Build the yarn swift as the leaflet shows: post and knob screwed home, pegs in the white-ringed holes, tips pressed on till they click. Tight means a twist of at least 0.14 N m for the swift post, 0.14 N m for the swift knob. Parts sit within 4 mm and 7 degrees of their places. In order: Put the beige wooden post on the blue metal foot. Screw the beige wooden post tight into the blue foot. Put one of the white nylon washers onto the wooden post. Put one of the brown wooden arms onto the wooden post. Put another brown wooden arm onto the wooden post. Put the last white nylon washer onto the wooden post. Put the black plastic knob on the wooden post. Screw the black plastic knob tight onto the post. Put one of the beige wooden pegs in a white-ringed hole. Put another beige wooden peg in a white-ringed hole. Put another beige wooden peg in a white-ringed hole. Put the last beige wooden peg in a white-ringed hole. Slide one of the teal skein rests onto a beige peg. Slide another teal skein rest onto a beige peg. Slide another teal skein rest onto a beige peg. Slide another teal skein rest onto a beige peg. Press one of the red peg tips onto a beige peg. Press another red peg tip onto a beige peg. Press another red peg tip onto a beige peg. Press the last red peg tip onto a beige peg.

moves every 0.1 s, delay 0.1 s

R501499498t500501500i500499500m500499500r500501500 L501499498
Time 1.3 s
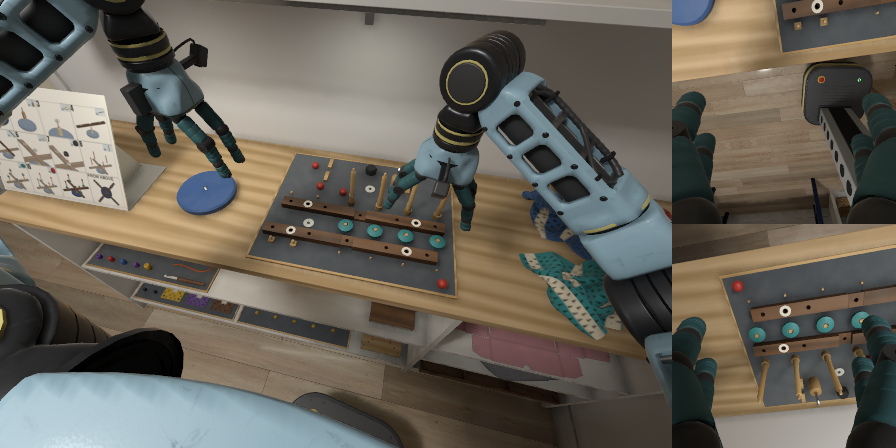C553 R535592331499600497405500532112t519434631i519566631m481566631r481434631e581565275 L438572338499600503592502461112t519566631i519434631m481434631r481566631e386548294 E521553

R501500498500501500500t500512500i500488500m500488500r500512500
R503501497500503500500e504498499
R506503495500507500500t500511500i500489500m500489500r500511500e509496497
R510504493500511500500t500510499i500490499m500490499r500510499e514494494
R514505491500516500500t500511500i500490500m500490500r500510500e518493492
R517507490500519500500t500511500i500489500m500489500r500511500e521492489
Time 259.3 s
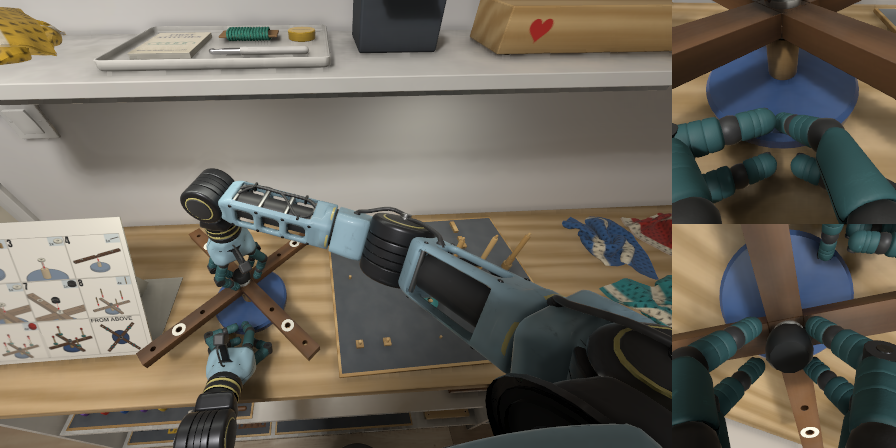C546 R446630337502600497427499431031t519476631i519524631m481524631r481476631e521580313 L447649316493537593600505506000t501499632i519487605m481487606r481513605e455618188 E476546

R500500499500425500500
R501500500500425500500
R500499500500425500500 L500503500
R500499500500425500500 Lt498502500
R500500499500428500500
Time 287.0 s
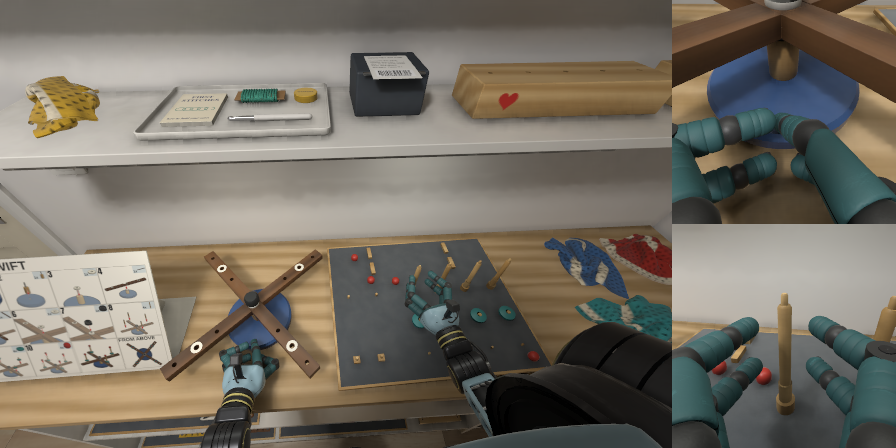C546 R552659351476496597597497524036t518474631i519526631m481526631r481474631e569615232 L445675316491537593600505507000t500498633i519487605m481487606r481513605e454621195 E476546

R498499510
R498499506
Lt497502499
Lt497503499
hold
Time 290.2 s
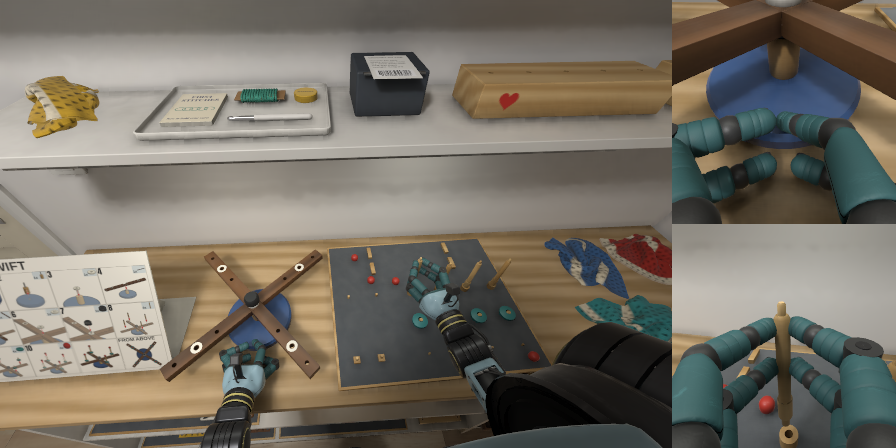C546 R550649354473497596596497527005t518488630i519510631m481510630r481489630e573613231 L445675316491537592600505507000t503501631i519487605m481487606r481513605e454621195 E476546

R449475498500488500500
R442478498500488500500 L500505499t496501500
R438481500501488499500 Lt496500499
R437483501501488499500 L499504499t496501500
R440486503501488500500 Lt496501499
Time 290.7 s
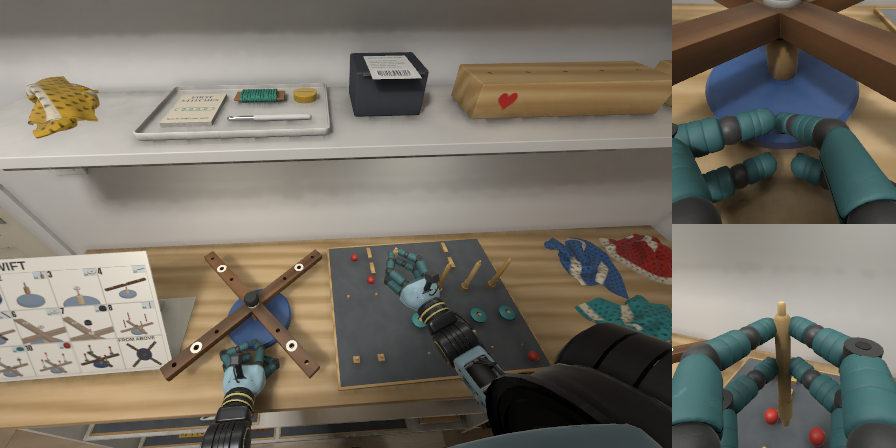C546 R531640354459497591591497540005t518488630i519510631m481510630r481489630e576613233 L445675316491537593600505507000t502499631i519487605m481487606r481513605e454621195 E476546

R443489504500488500500 Lt496501499
R445492505500488500500 Lt496502500
R446493505500488500500 Lt496502500
R447494505500489500500 L499504499t496503500
R446494506500489500500 Lt497504499
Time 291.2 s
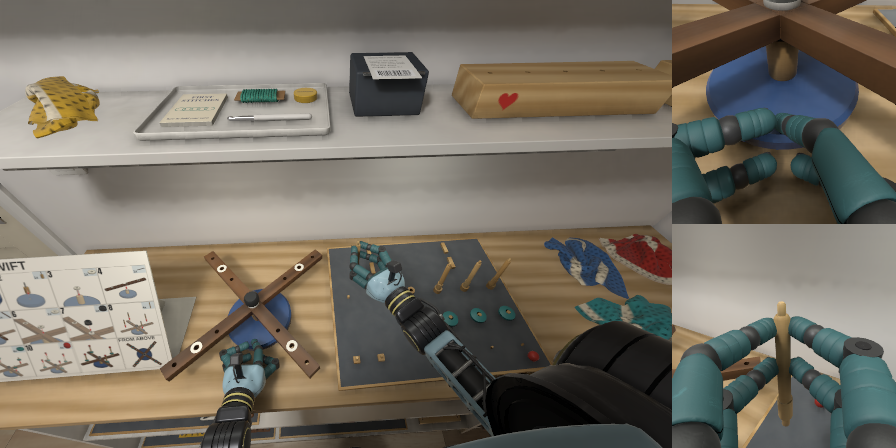C546 R509635355446496584584496554005t518488630i519510631m481510630r481489630e575617242 L445675316491537593600505507000t500498633i519487605m481487606r481513605e454621195 E476546

R446495506499489499500 Lt497504499
R445496506499488499500 L500504499t497504499
R446496506500488499500 Lt497504499
R446497506500488500500 L500503500t497505499
R446497506500488500500 Lt498505498
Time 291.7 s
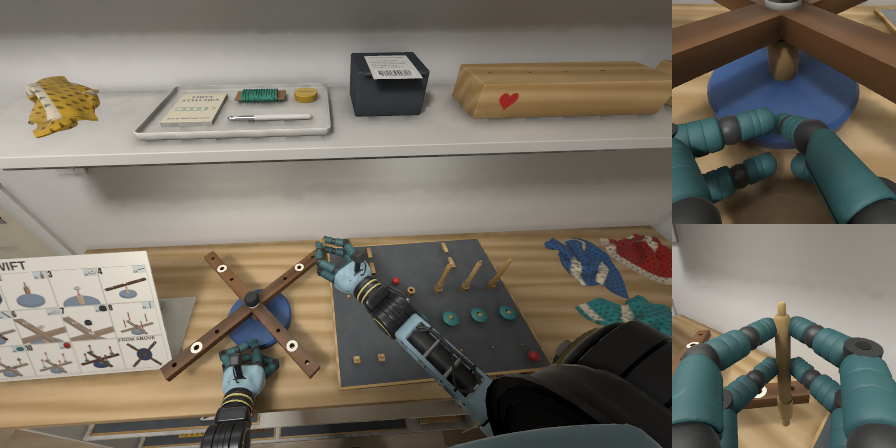C546 R490633356436496577577496564005t518488630i519510631m481510630r481489630e571620254 L445675316491537593600505507000t500499633i519487605m481487606r481513605e454621194 E476546

R446497506500489500500
R446498507500489499500 Lt498505498
R446499506499489499500 L500503499t498504498
R446499505499488499500 Lt498503498
R446499505499489500500 L500503499
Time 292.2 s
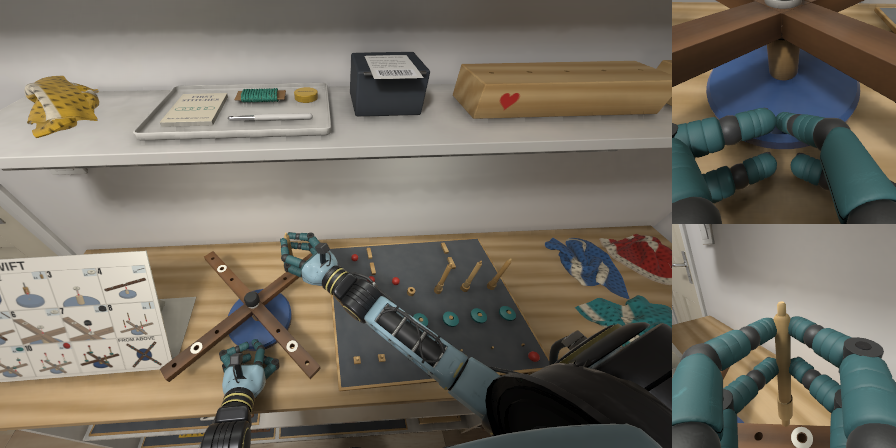C546 R466632358425496566566496575005t518488630i519510631m481510630r481489630e564621269 L445675316491537592600505507000t502501632i519487605m481487606r481513605e454621194 E476546

R446500505500489500500 Lt497502499
R446501504500489500500 L500503498
R446502504500489499500t500517492m500471482 Lt496501500
R446502504500489499500 L500504498
R446503504500489499500e460482533
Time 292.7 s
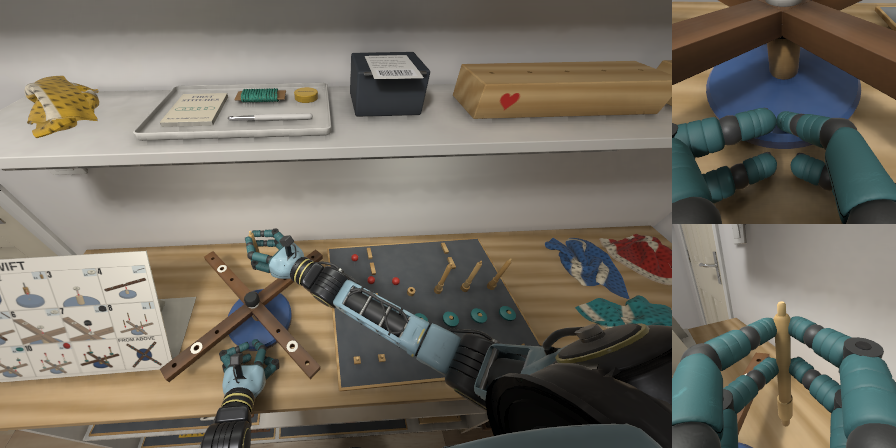C546 R447633360417496555556496583005t518488630i519510631m481510630r481489630e553618284 L445675316491537592600505507000t503502631i519487605m481487606r481513605e454621194 E476546

R448504503500490499500 Lt496501500
R451504502500490499500 L500504499t496500500
R456504501500491499500
R465503502500493499500
R475502502499495499500 L500504499t496500499
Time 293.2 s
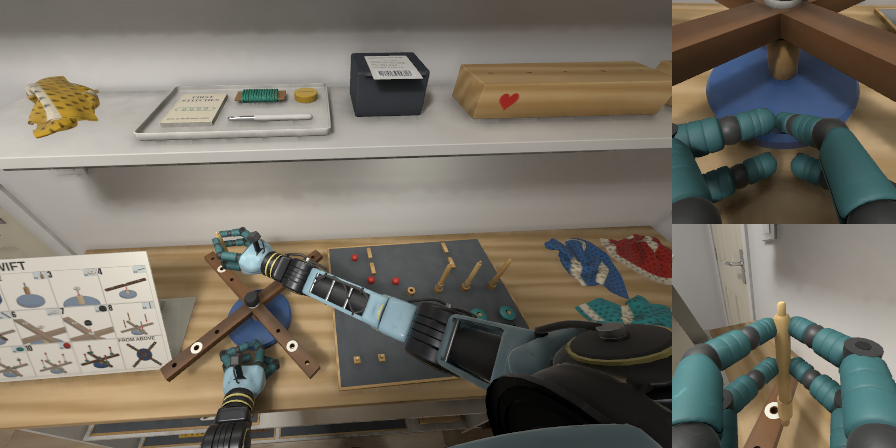C546 R427634361410496544544496590005t518488630i519510631m481510630r481489630e537611295 L445675316491537593600505507000t502500632i519487605m481487606r481513605e454621194 E476546

hold
R493500500 L500503499t496501499
hold
hold
hold
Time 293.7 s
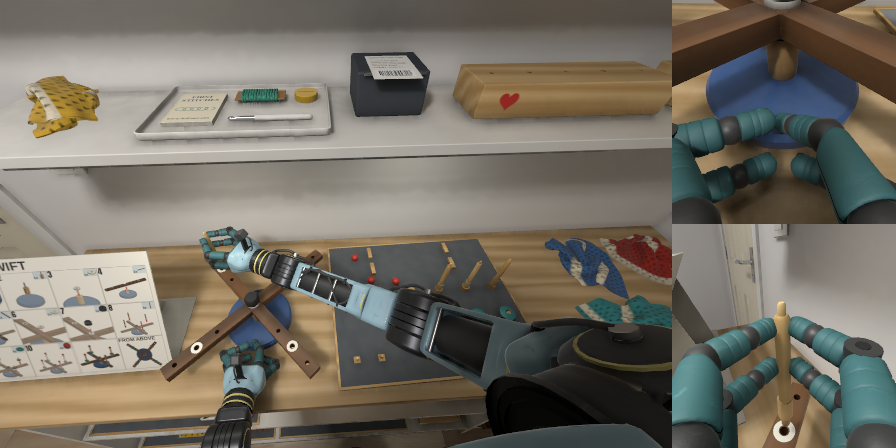C546 R419635361408497539539496592005t518488630i519510631m481510630r481489630e530607297 L445675316492537592600505507000t501499632i519487605m481487606r481513605e454621194 E476546

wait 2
Lt496502499
Lt496502500
R501500499 Lt496502500
Lt496502499
Lt497502499
Ri500471481r500529482 Lt497503499
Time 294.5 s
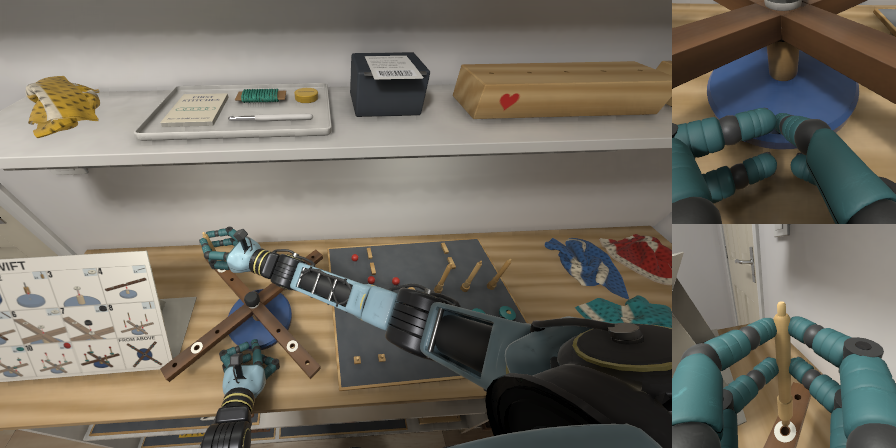C546 R419635361408497539539496592005t518488630i519510631m481510630r481489630e531607298 L445675316491537593600505507000t500499633i519487605m481487606r481513605e454621194 E476546

L500503499t497503499
Lt498504499
hold
R499502499
R499504499 Lt498506499
R498506498 Lt498503498
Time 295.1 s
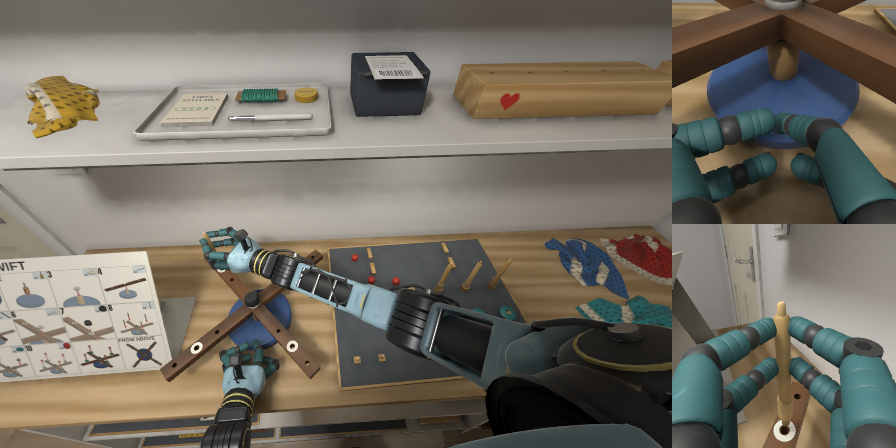C546 R419635361408497539539496592005t518488630i519510631m481510630r481489630e531608297 L445675316491537592600505507000t501500633i519487605m481487606r481513605e455621194 E476546

R498507498
R499507498 Lt498503499
R500506499 L501503499t497505500
R500504499 Lt497501499
R500502499 L501503499t496505501
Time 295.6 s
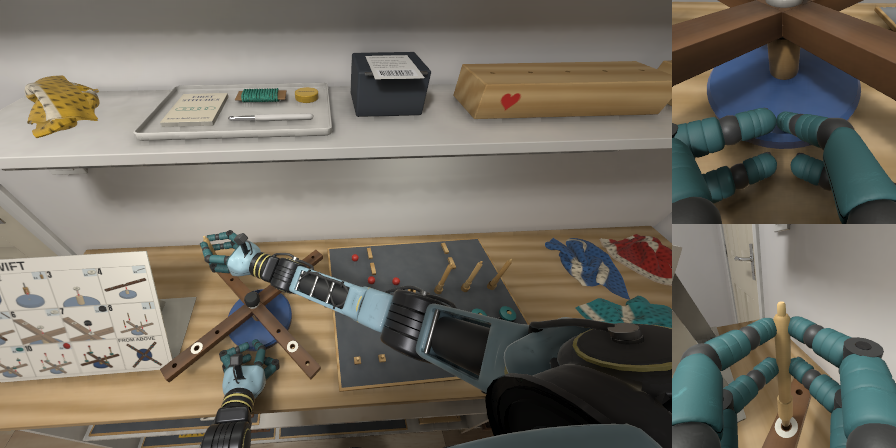C546 R425636361408497539539496592005t518488630i519510631m481510630r481489630e535606296 L451674316492537592600505507000t502502631i519487605m481487606r481513605e461619194 E476546

L501504499t496500499
Lt496504501
Lt496503500
L500504499t496502500
Rt501516493 Lt496501500
R501500500 L500504499
L500503499t497500499
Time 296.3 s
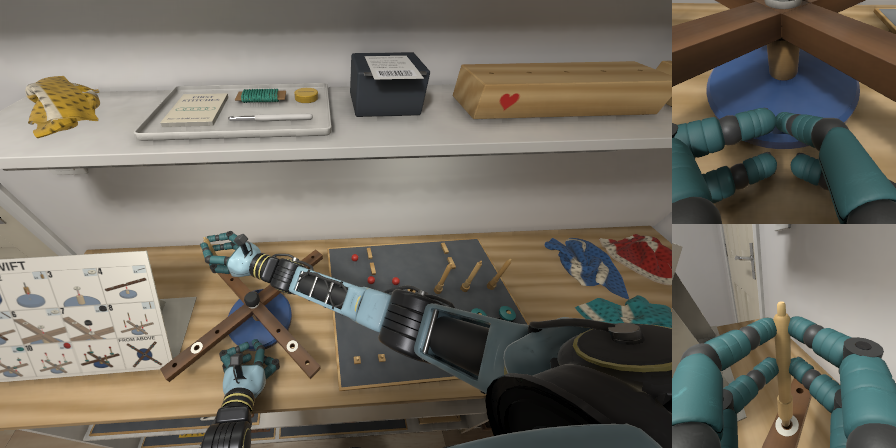C546 R418638361408497539539496592005t518488630i519509631m481510630r481489630e528607297 L445675316491537593600505507000t501500632i519487605m481487606r481513605e454621194 E476546

R501501500 Lt497500499
R501503500
R501504500
R500504500
R500504500
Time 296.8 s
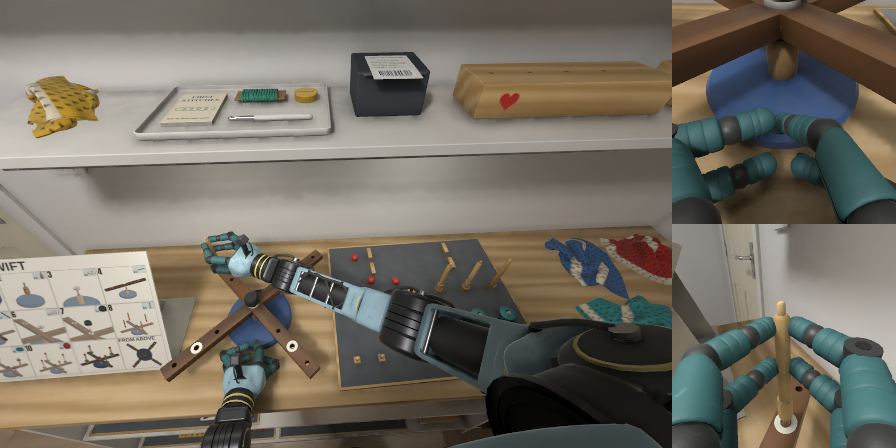C546 R419639361408497539539496592005t519488630i519509631m481510630r481489630e527607296 L445675316492537592600505507000t501499632i519487605m481487606r481513605e454621194 E476546

R500504499 Lt497501499
R500504499
R500505499
R500505500
R500504500
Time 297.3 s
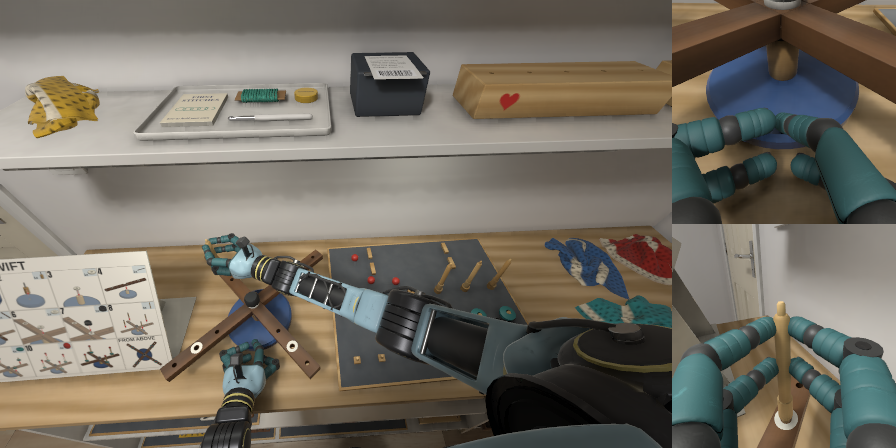C546 R419641361408497539539496592005t519488630i519509631m481510630r481489630e526607296 L445675316492537592600505507000t501499632i519487605m481487606r481513605e454621194 E476546

R500504500
R500504499
R500505499
R500505499
hold
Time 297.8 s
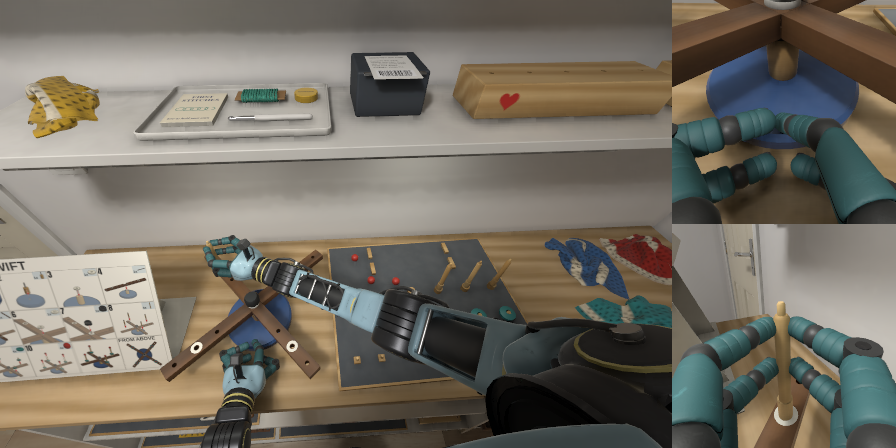C546 R419643361408497539539496592005t519488630i519509631m481510630r481489630e525606296 L445675316492537592600505507000t501500632i519487605m481487606r481513605e454621194 E476546

Lt498501499
hold
R500500500
hold
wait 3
R500501499
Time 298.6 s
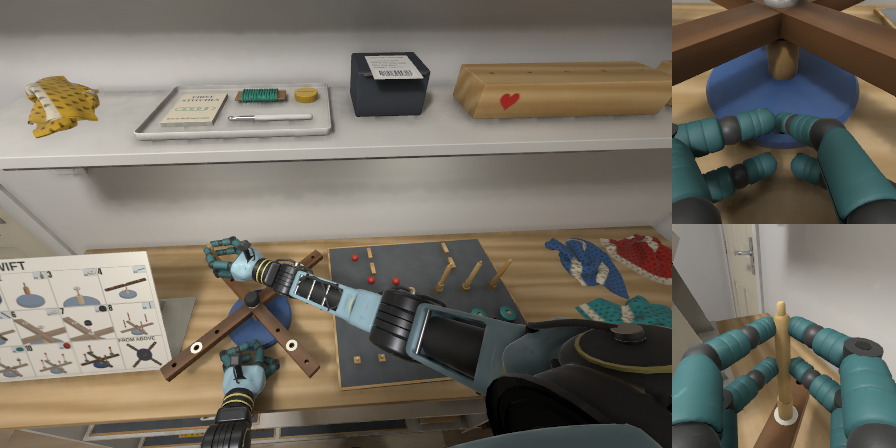C546 R419644361408497539539496592005t519488630i519509631m481510630r481489630e524606296 L445675316492537592600505507000t501500632i519487605m481487606r481513605e454621194 E476546

R500502499 Lt497500499
R500503499
R500504500
R500504500
R500505500
hold
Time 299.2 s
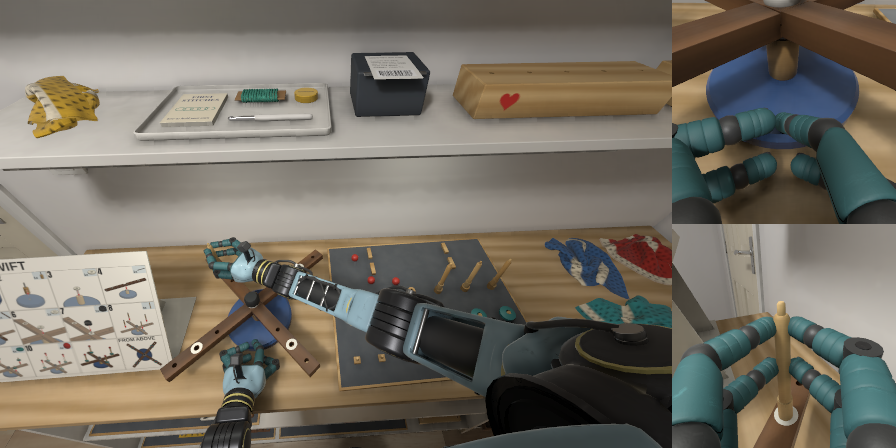C546 R418645361408497539539496592005t519488630i519509631m481510630r481489630e522605296 L445675316492537592600505507000t501500632i519487605m481487606r481513605e454621194 E476546

R501503499
hold
hold
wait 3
R500499499
R501499499
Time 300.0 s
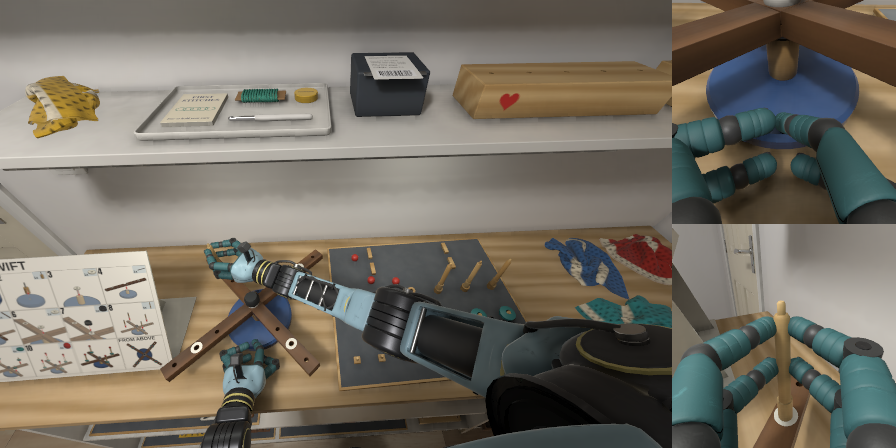C546 R418645361408497539539496592005t519488630i519509631m481510630r481489630e521604296 L445675316492537592600505507000t501500632i519487605m481487606r481513605e454621194 E476546

R501498499
R501496499
R501495499
R501494499
R501493499
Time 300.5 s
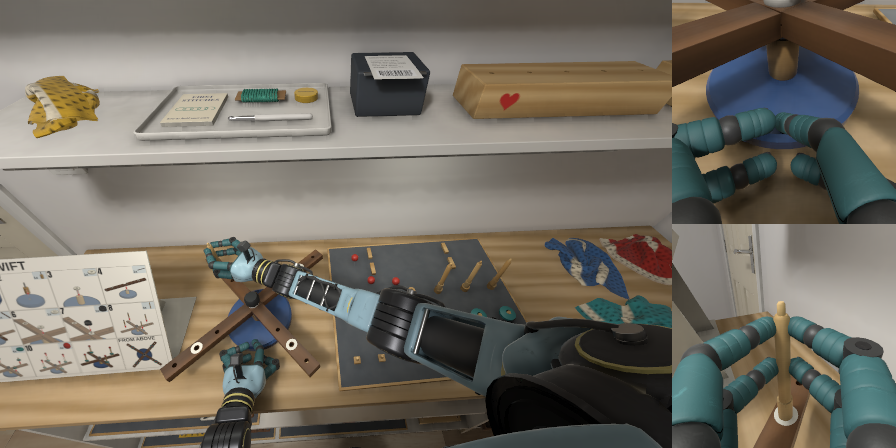C546 R418644361408497539539496592005t519488630i519509631m481510630r481489630e523605296 L445675316492537592600505507000t501500632i519487605m481487606r481513605e454621194 E476546

R500493499
R500494499
R500496499
hold
hold
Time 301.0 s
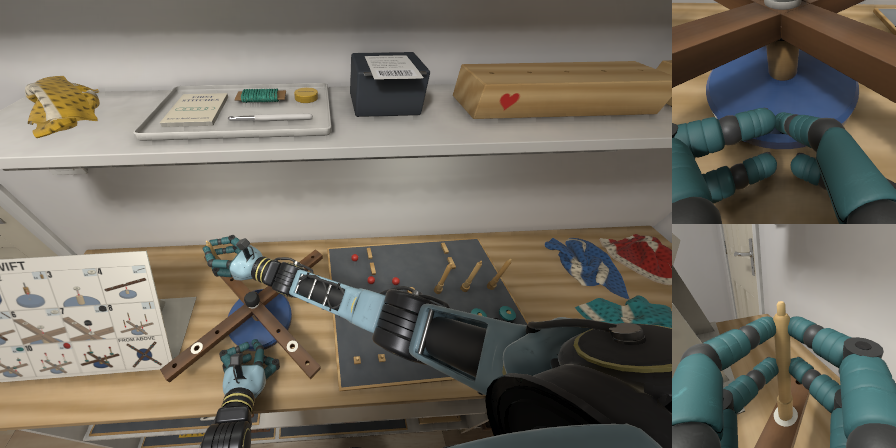C546 R419642361408497539539496592005t519488630i519509631m481510630r481489630e525606296 L445675316492537592600505507000t501500632i519487605m481487606r481513605e454621194 E476546

hold
hold
R500501500
R500502500
hold
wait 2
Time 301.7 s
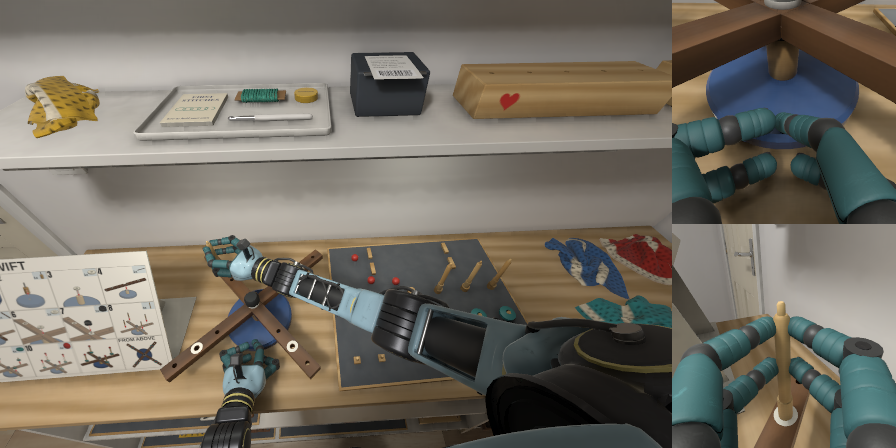C546 R418643361408497539539496592005t519488630i519509631m481510630r481489630e525606296 L445675316492537592600505507000t501500632i519487605m481487606r481513605e454621194 E476546

hold
Rt500508497i501484492m501484492r501516492
R500500499t500499500i500499500m500501500r500501500
Rt500498500i500502500m500502500r500498500
Rt500496500i500504500m500504500r500496500
Rt500490500i500513500m500512500r500489500
Rt500486501i500516500m500515500r500486500
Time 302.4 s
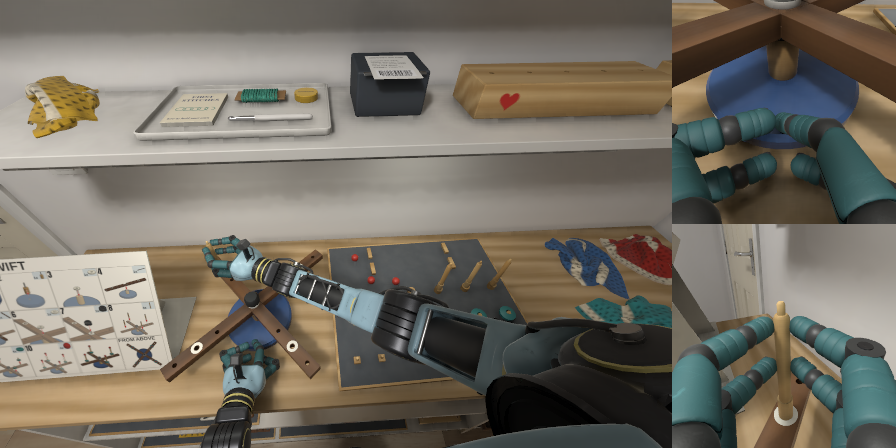C546 R418643361408497539539496592010t519486630i519512631m481513631r481487631e525606296 L445675316492537592600505507000t501500632i519487605m481487606r481513605e454621194 E476546

Rt500491501i500512500m500511500r500489500
Rr500495500
hold
hold
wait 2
R504498498
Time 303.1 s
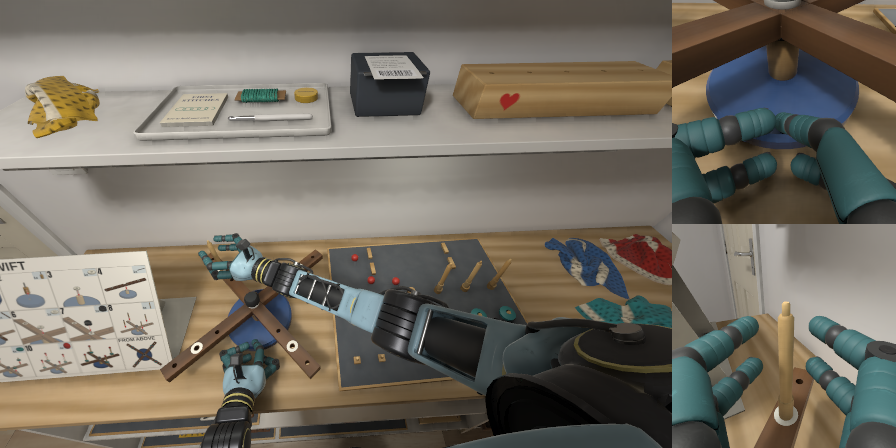C546 R418643361408497539539496592036t519474631i519526631m481526631r481474631e525606296 L445675316492537592600505507000t501500632i519487605m481487606r481513605e454621194 E476546

R508496496
R517493493
R526490489500501501500 Lt497500499
R536489487500504501500
R544488486500507501500
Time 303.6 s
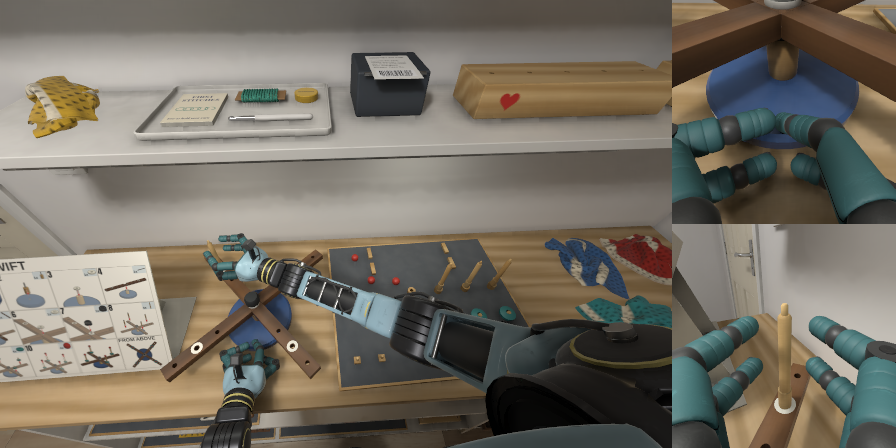C546 R424641359408497539540496592036t519474631i519526631m481526631r481474631e532610295 L445675316492537592600505507000t501500632i519487605m481487606r481513605e454621194 E476546

R549489487501509500500
R552490487501511500500
R553491488501512500500
R554492489501512501500
R554494490501512501500
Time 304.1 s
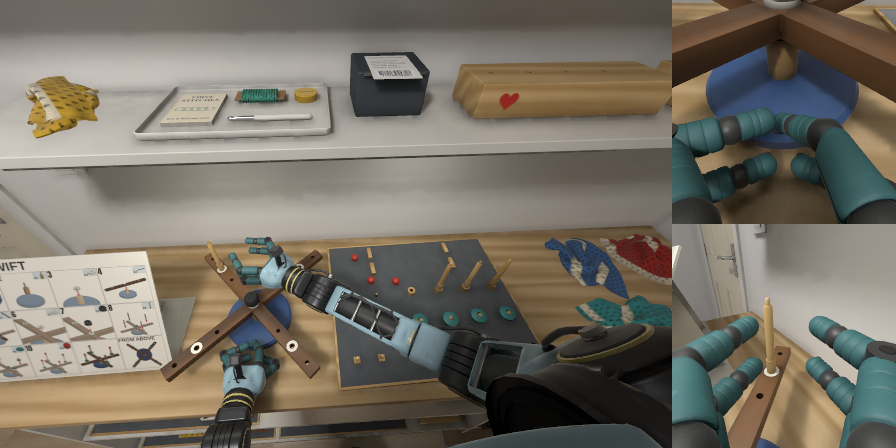C546 R443637354414497551551497586036t519474631i519526631m481526631r481474631e551618284 L445675316492537592600505507000t501499632i519487605m481487606r481513605e454621194 E476546

R555496491501512501500 Lt497501499
R554497492501513501500
R554498492501513500500
R553500492501513500500
R554502493500512500500
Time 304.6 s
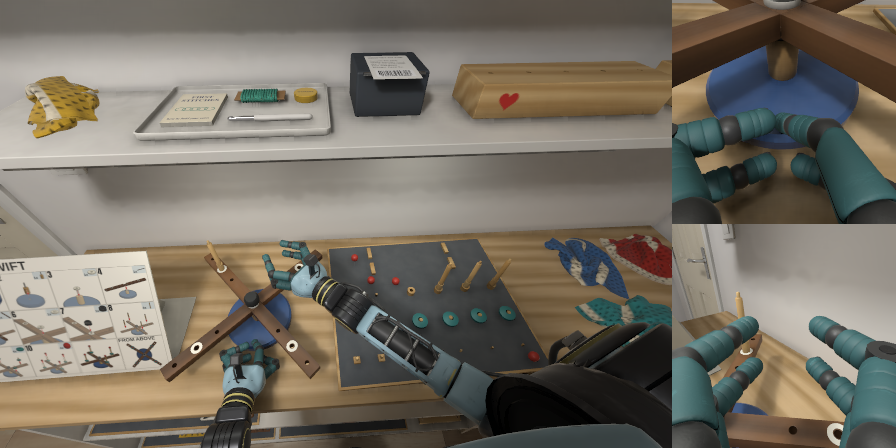C546 R462635351422497562562496578036t519474631i519526631m481526631r481474631e563621266 L445675316492537592600505507000t501499632i519487605m481487606r481513605e454621194 E476546

R554505493500512501500 L499504499
R554507493500512501500 Lt498502500
R553510492501513500500
R552512492501513500500
R552514493501513500500
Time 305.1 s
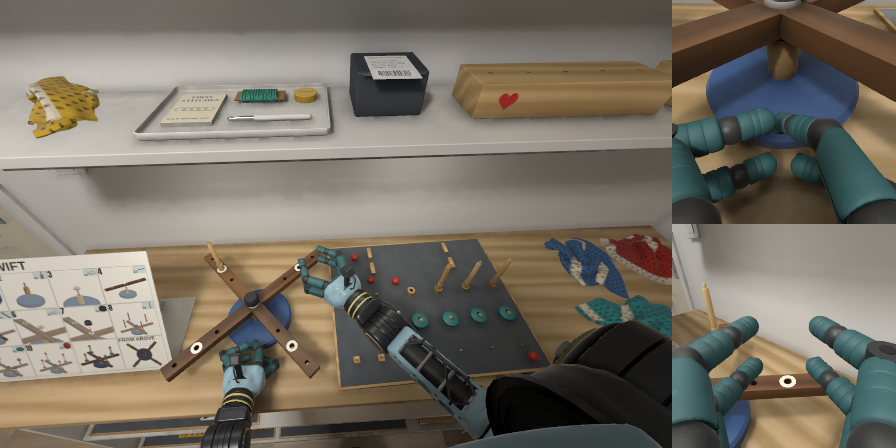C546 R485637349433497574574497567036t519474631i519526631m481526631r481474631e570620250 L445675316491537592600505507000t501499632i519487605m481487606r481513605e454621194 E476546

R552516493500513500500
R553517494500513500500e498491465
R553518493500513500500
R552519493500512500500
R552519493500512500500
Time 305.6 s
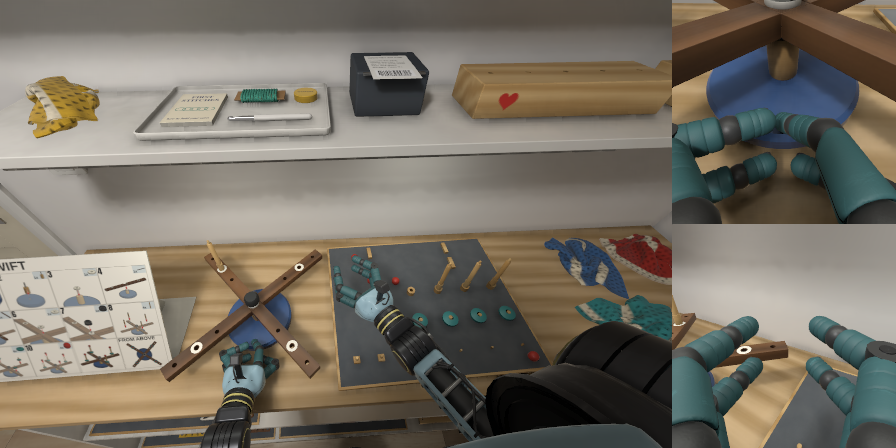C546 R503642347444496583583496556036t519474631i519526631m481526631r481474631e571616237 L445675316491537592600505507000t501500632i519487605m481487606r481513605e454621195 E476546

R552518494500512500500 Lt497501499
R552518495500513500500
R553516495500512500500
R555515495500512500500
R559515494500511500500e500493487
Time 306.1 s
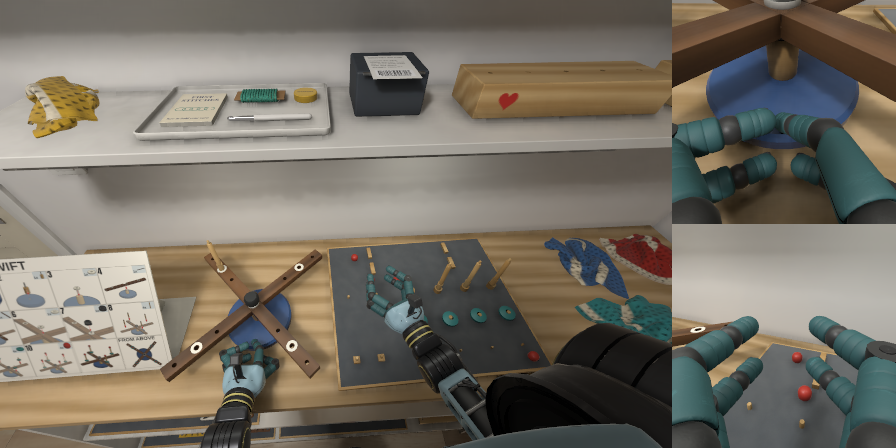C546 R526649344459497591591497541036t519474631i519526631m481526631r481474631e571613229 L445675316491537593600505507000t501499632i519487605m481487606r481513605e454621195 E476546

R562514495500511500500
R566515496500510500500
R567515497500510500500
R567515498500509500500 Lt498502499
R563514500500509500500
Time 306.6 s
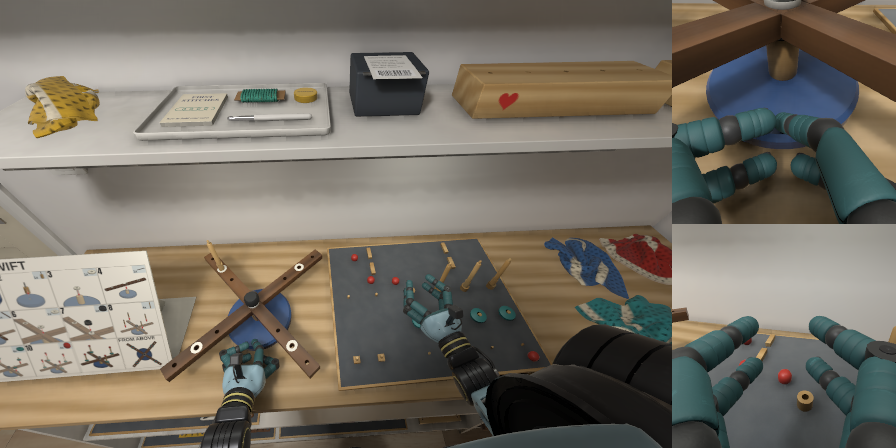C546 R551654343470496595595497530036t519474631i519526631m481526631r481474631e574610225 L445675316491537593600505507000t501499632i519487605m481487606r481513605e454621195 E476546

R556513502500509499500
R548511504500510499500 Lt497501499
R535508507500509499500 Lt497500499
R522506512500508500500 L499504499
R510503523
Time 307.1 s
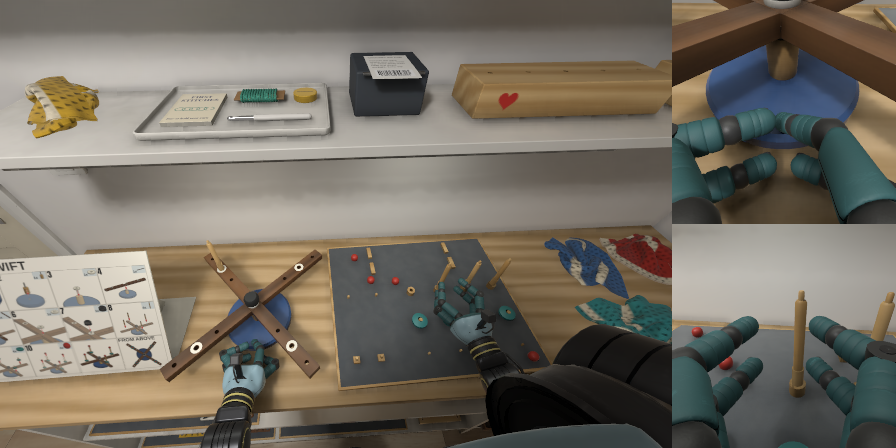C546 R571658344481496598598496519036t519474631i519526631m481526631r481474631e577609227 L445675316491537592600505507000t502500632i519487605m481487606r481513605e454621195 E476546

R501502532
R497501532
R495500527
hold
R497499508
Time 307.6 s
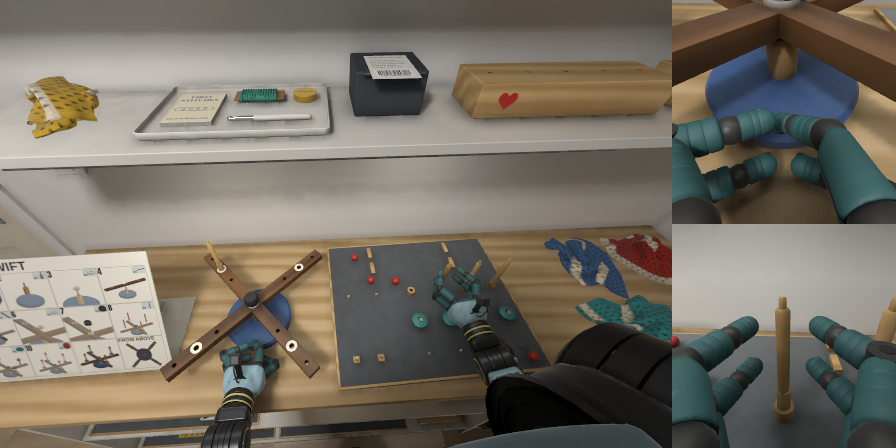C546 R572659354484496599599496516036t519474631i519526631m481526631r481474631e576614235 L445675316491537592600505507000t501499632i519487605m481487606r481513605e454621194 E476546

hold
R498499501
hold
Lt497500500
hold
Lt497501500
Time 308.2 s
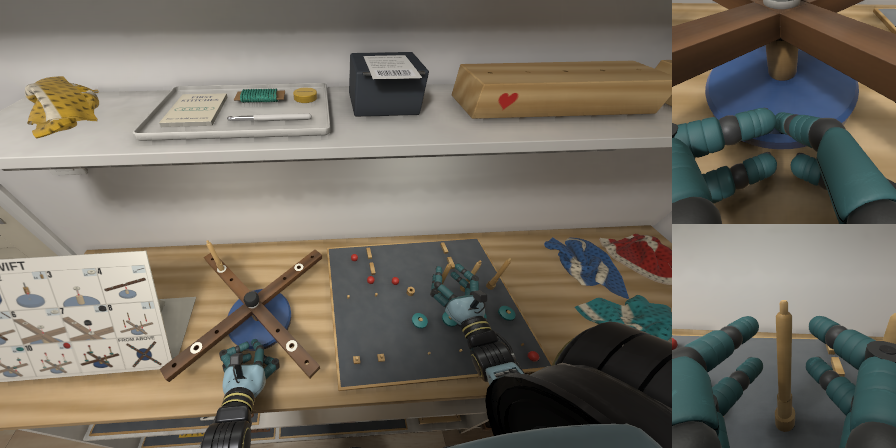C546 R571659356484496599599496515036t519474631i519526631m481526631r481474631e576614236 L445675316491537593600505507000t501499632i519487605m481487606r481513605e454621195 E476546

R498500501 L499505499
Lt497502500
Lt497502500
L499504499t497501499
L499504500t497503499
Lt497504499
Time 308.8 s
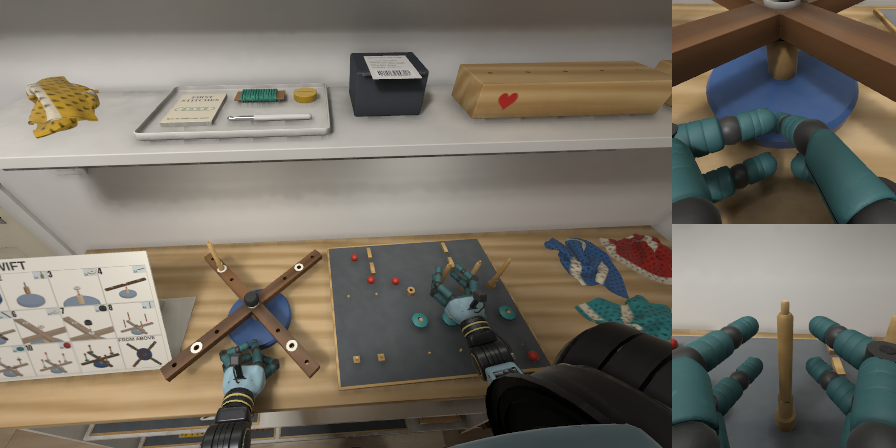C546 R571659356484496599599496515036t519474631i519526631m481526631r481474631e576614237 L445675316491537593600505507000t501498633i519487605m481487606r481513605e454621195 E476546

Lt497504499
Lt498504499
Rt500505500i500495500m500496500r500505500
R500500501 Lt498504498
Rt500505500i500495500m500496500r500505500 Lt498505499
Rt500505500i500495500m500496500r500505500 Lt498504498
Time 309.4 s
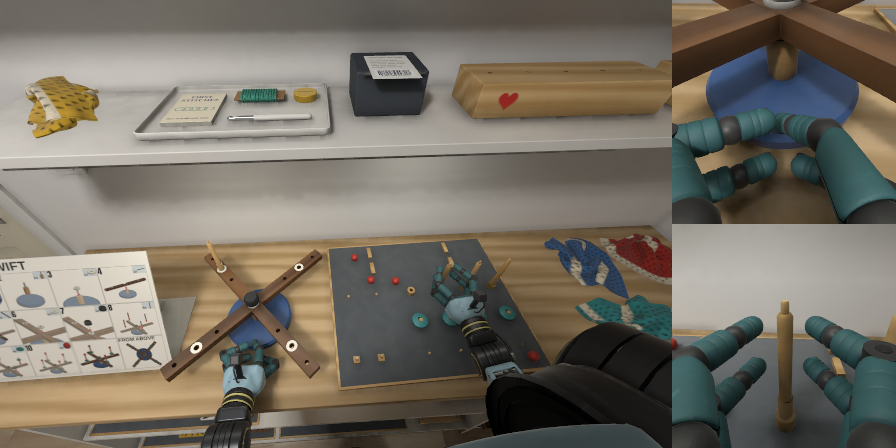C546 R571659356484496599599496515028t519478631i519523631m481523631r481478631e576614236 L445675316491537592600505507000t501499632i519487605m481487606r481513605e454621195 E476546

Rt500505500i500495500m500496500r500505500 Lt498503498
Rt500505500i500495500m500496500r500505500 Lt498503499
Rt500505500i500495500m500496500r500505500 L500503499
Rt500505500i500495500m500496500r500505500 L500503498t497502500
Rt500505500i500495500m500496500r500505500 L500504499t497501500
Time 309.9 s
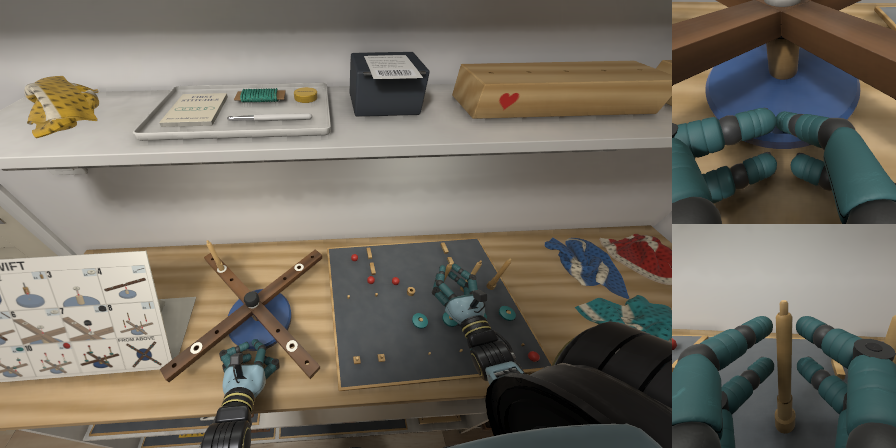C546 R571659356484496599599496515016t519484631i519517631m481519631r481484631e576614236 L445675316491537592600505507000t503501631i519487605m481487606r481513605e454621194 E476546

Rt500505500i500495500m500496500r500505500 Lt496501500
Rt500505500i500495500m500496500r500505500 Lt496502500
Rt500500499i500500499m500496501r500501500 L499505499t496501500
Rt500502499i500497499m500500501r500501499 Lt496500500
Rt500509496i500485494m500489495r500513494 L499505499t496502500
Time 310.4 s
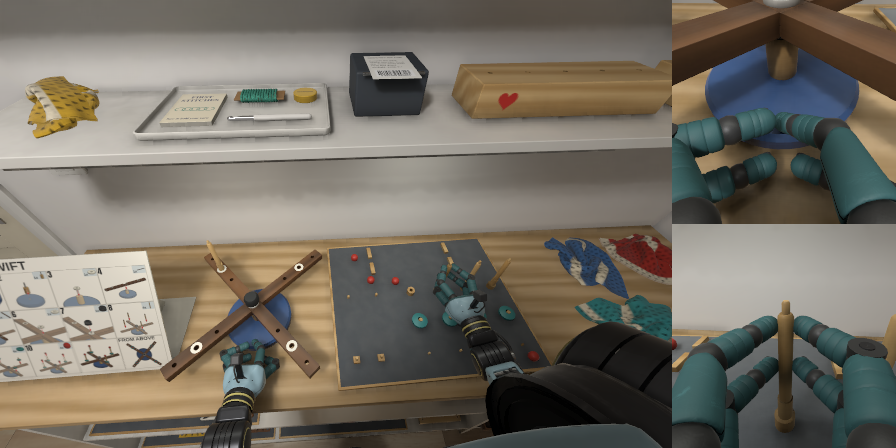C546 R571659356484496599599497515010t519488631i519514632m481514632r481488632e576614237 L445675316491537593600505507000t502499631i519487605m481487606r481513605e454621195 E476546

Rt500517492i500474487m500478488r500524487 L499505499t496500499
R499497500t500522488i500467480m500470481r500531481 L498504499t496502500
R499492500t500521489i500468481m500472483 Lt496503500
R499484500r500529482 Lt497504500
R498475500 L499505499t497500498
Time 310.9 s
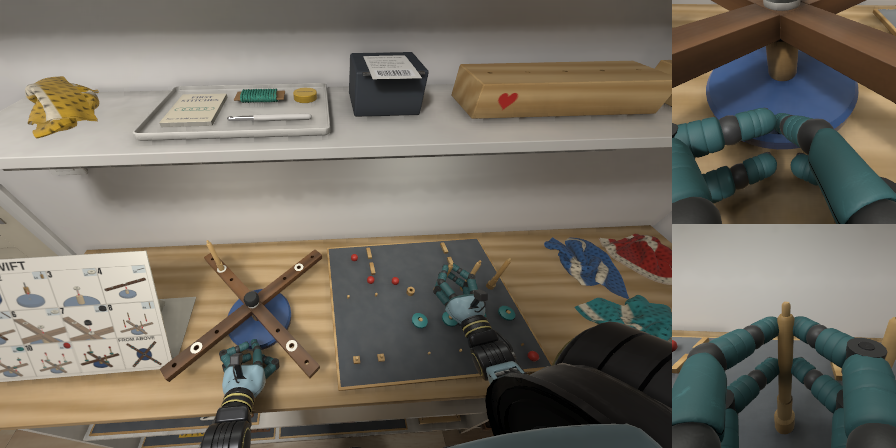C546 R571659356484496599599497515005t519491630i519512631m481512630r481490630e576614236 L444675316491537593600505507000t500498633i519487605m481487606r481513605e454621195 E476546

R495471500500499500500 L499504499t498504499
R489470500500498500500 Lt498502498
R479472500500496500500 Lt498505499
R466474500500496500500
R454478499501495500500
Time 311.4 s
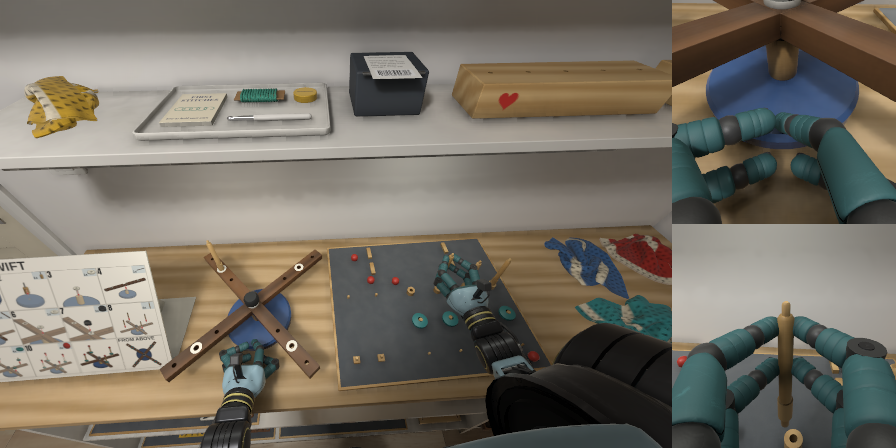C546 R569649356483497598598497517005t519491630i519512631m481512630r481490630e578611232 L445675316491537592600505507000t501499632i519487605m481487606r481513605e454621194 E476546

R444481500501495500500
R438484500501495500500 L500504499
R435485501500495500500 Lt497502499
R435487501500495500500
R437487502500494500500 Lt497501499
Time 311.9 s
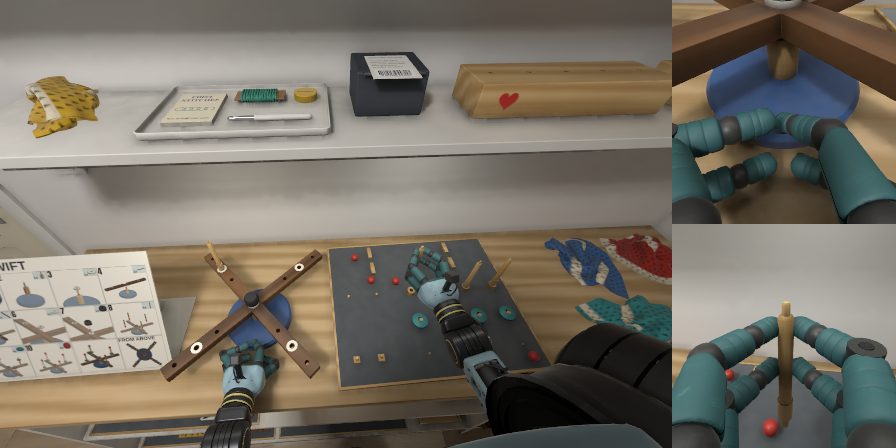C546 R546641356477496597597497523005t519491630i519512631m481512630r481490630e572613230 L445675316491537592600505507000t502500632i519487605m481487606r481513605e454621194 E476546

R440488503500494500500
R443489505500493500500
R445490506500493500500
R446491507500492500500
R446491507500492499500 L499504499t496501500
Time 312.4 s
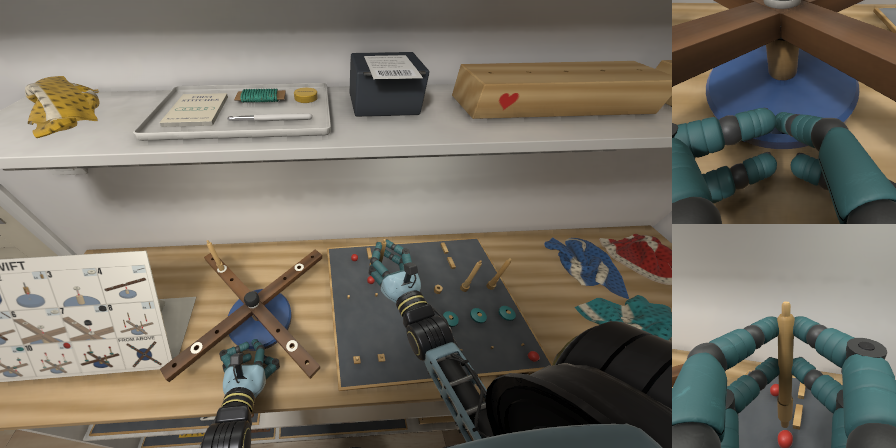C546 R523637358469496595595497531004t519491630i519512631m481512630r481490630e563617232 L445675316491537592600505507000t502500632i519487605m481487606r481513605e454621195 E476546

R446492507500492500500 Lt496501500
R445493507500493500500 Lt497502500
R445494507500493500500 Lt497503499
R445495507500493500500 L499504500t497504499
R445496506500493500500 Lt497504499
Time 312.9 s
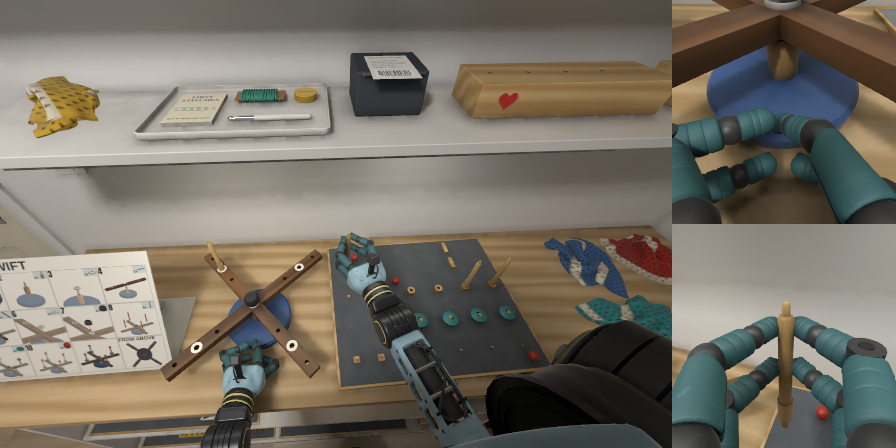C546 R502634360461496592592496539004t519491630i519512631m481512630r481491630e555620238 L445675316491537593600505507000t500499633i519487605m481487606r481513605e454621195 E476546

R446499505500493500500t500519490m500472482r500528483 L500504500
R446502504500493500500 Lt498502498
R448504503500493499500 Lt498502498
R451506502499494499500 L500503499t498503499
R460506501499495500500
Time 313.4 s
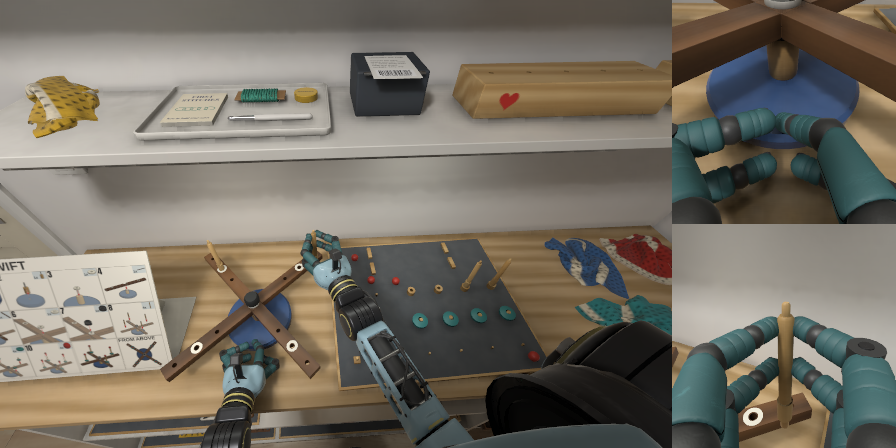C546 R482634362453496588588496547004t519491630i519512631m481511630r481490630e545622245 L445675316491537592600505507000t501500632i519487605m481487606r481513605e454621194 E476546

R470505500499496500500
R481503500500497500500 L500503499t497503500
Lt497503500
L500504499
hold
